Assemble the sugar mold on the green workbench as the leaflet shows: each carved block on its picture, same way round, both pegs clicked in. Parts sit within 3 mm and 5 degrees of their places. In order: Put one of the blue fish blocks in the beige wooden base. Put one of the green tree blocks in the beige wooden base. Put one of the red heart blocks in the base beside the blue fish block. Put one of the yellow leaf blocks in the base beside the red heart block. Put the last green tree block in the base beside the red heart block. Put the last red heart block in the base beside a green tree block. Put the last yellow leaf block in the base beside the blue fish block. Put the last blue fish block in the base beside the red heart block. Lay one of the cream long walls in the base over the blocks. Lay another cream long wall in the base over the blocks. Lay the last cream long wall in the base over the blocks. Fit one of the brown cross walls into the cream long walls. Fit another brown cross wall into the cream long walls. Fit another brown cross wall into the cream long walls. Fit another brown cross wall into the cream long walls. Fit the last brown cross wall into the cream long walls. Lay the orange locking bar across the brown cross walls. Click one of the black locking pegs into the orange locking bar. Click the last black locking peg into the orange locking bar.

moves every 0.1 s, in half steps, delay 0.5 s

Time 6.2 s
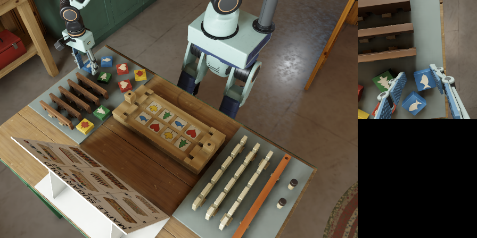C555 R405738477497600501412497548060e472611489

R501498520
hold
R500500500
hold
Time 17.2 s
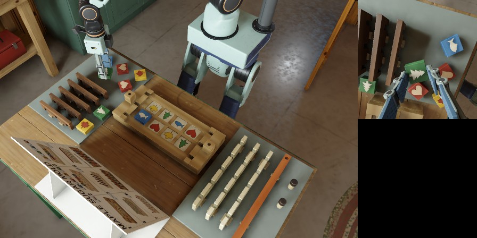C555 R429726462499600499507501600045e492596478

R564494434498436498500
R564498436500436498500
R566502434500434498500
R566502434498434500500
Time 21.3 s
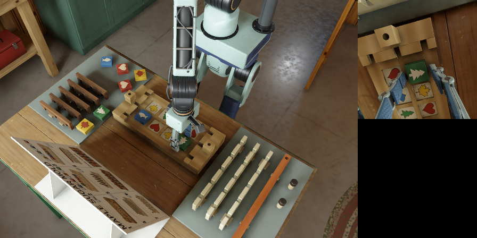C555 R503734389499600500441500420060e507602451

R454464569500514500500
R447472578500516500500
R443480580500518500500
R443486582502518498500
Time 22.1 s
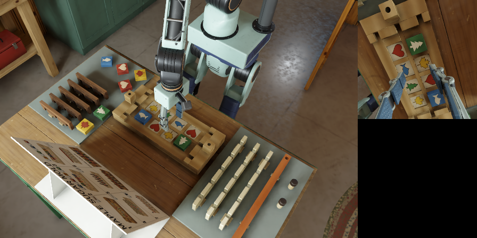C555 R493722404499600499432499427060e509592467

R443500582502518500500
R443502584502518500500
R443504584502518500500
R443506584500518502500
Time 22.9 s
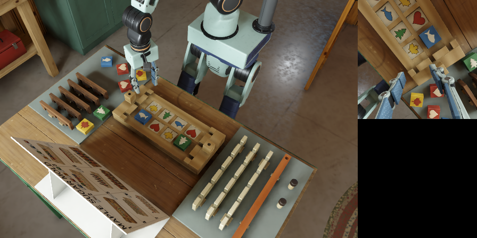C555 R467719440500600499415500448060e509586486

R445526578500516502500
R454530569500514502500
R464532553502512500500
R477532533502508500500
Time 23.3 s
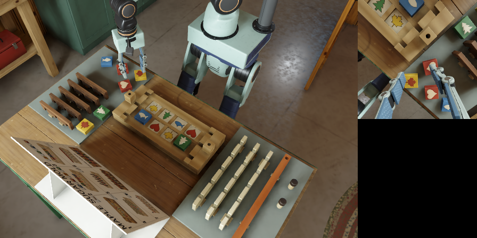C555 R455721459500600499408499460060e506587491

R487530516
R496516506
R500504502
R500500500500500502500
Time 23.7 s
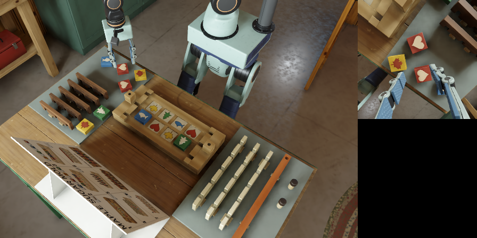C555 R443726476500600499404499472060e497590496

hold
hold
R500514502
R498528504
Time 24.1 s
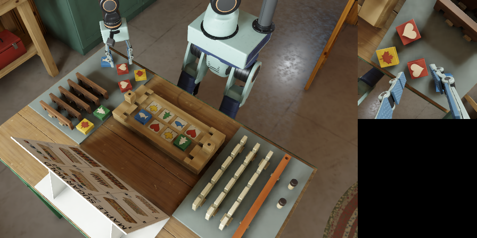C555 R440732481500600500403500475060e492593497

R498534502
R500530500
R500518500
hold
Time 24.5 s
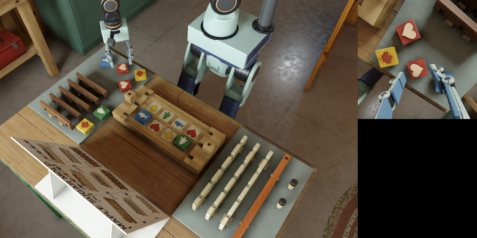C555 R440732481499600499403499475060e492593497

hold
hold
R500500500500500500477
hold
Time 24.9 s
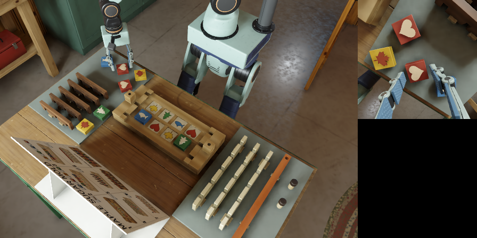C555 R439739481500600499403499475060e487596496

hold
hold
hold
hold
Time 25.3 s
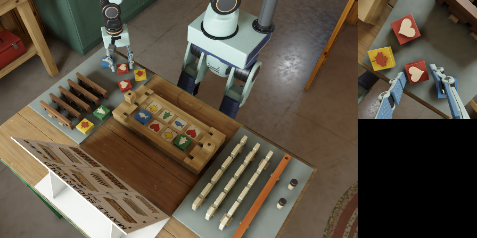C555 R439739481499600499403499475060e487596496

R500494500
R500484500
R504468494500504500500
R508454486500512500500
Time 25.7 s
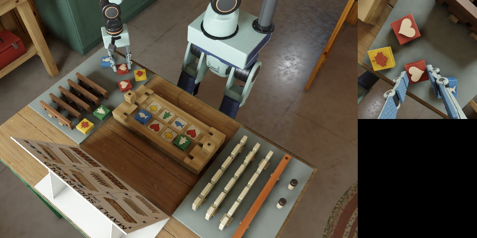C555 R439739481499600499403499475045e487596496

R515446470500528500500
R526446451500546498500
R532454437500558498500
R534464433502562498500
R534474435500562498500
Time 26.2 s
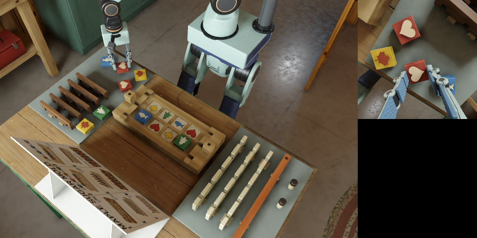C555 R440736481499600499403499476045e489595496

R534482433500564500500
R536486433500564500500
R536488433500564500500
R534490433498564500500
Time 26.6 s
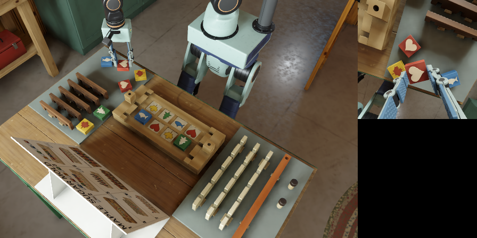C555 R445724471499600499400499508045e500589492

R534494431498564500500
R534496433500562498500
R536500435500564498500
R536502433498566500500
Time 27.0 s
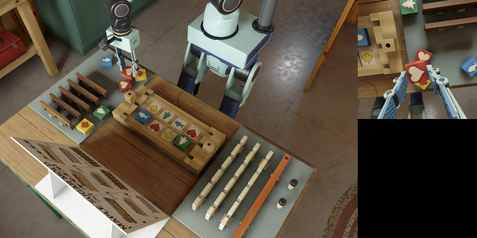C555 R452720458499600500412499548045e507587485

R534504433500564500500e509506470
R534506433500562500500e505510466
R534510433500562500500
R536514433498564500500
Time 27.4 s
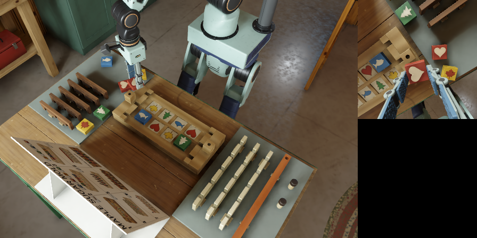C555 R460718442499600500450500586045e511587479

R536520433498566500500
R534526437500560500500
R528532445500552502500
R519534461498538502500
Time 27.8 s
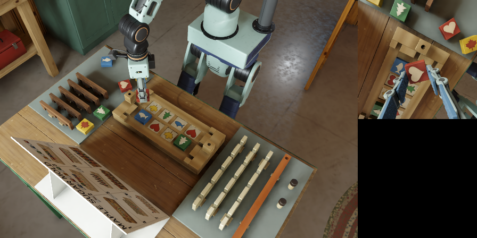C555 R468719427500600500496500600045e514588472

R513532478498522500500
R506524490498510500500
R500512496
R500502500500500500500
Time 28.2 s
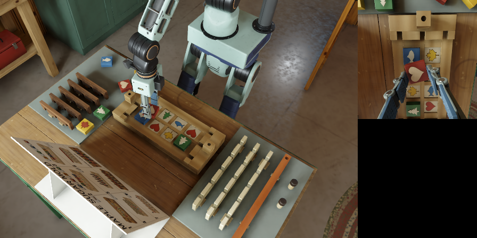C555 R476723412500600500542500591045e516592461

hold
hold
R500506500
R502512500500502500500
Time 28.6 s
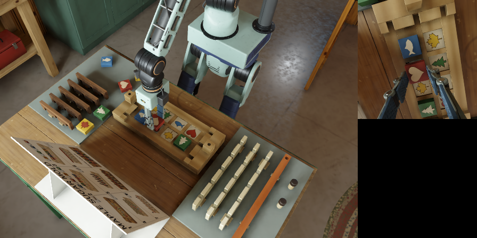C555 R479730406499600500559501580045e517596454

R502514500
R500512500
R500510500
R500508500
hold
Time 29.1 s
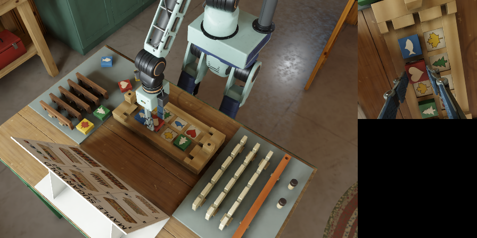C555 R479731406499600500560501580045e517597453

hold
R500500500500500500515
hold
hold
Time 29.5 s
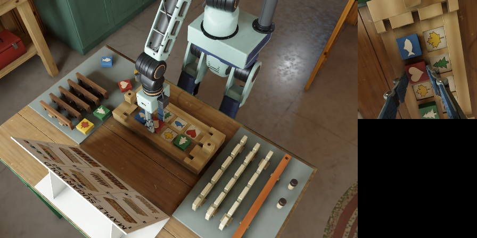C555 R480733406499600500560501580045e516598452

hold
hold
R500490500
R496478500
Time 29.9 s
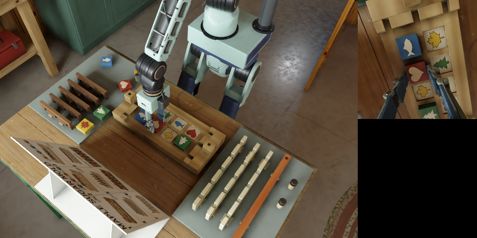C555 R480734406499600500560501580050e516598452

R484468501
R466466501
R440468500500498498500
R418476501
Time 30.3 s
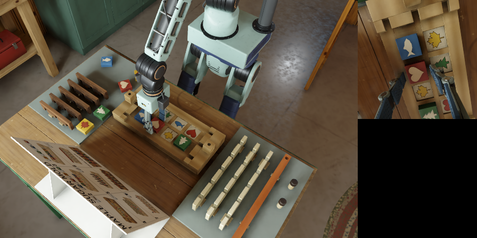C555 R480734406499600500560501580060e516598452

R406486503500498500500
R406494503
R406498503
R404502503500498500500
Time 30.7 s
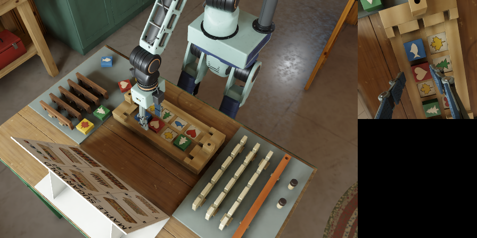C555 R476728406499600500560501580060e516596455

R402506503
R406508503
R404512503498498502500
R406518501
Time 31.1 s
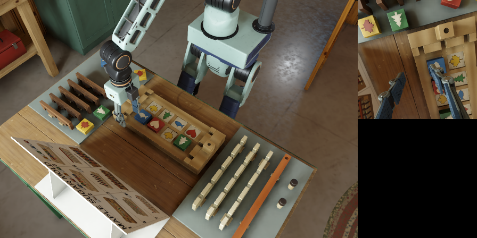C555 R454724407500600500559500581060e507600454

R418522501
R434522502500500502500
R458522501
R476522501
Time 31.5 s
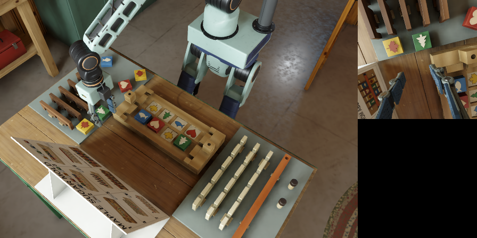C555 R433725407500600500558500581060e495609452

R488514500
hold
R500500500
hold
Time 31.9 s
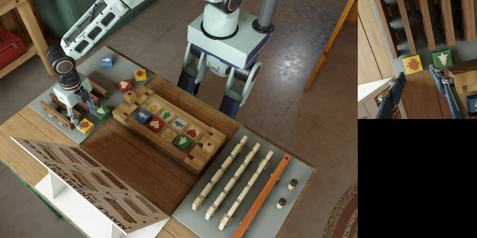C555 R416730408500600500558500582060e483620450

hold
hold
R500512498
R500526498
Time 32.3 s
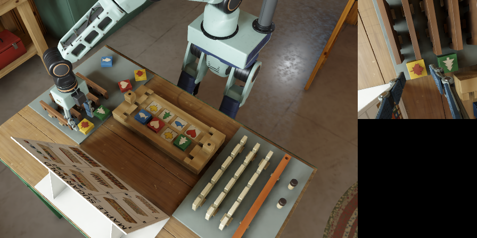C555 R414732408500600500558500582060e481624450

R500532498
R500530500
R500518500
R500506500
hold
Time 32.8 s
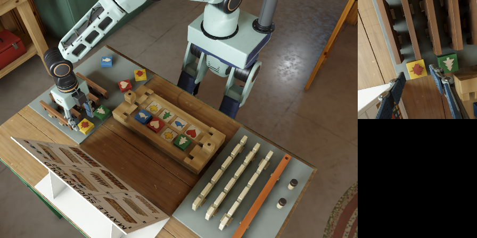C555 R414733408499600500558501582060e481624450

hold
R500500500500498500477
hold
R500500500500500500500
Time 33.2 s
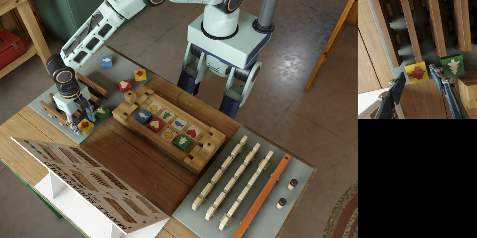C555 R414739407500600500558500582060e480627449

hold
hold
hold
R500494500
R500482500
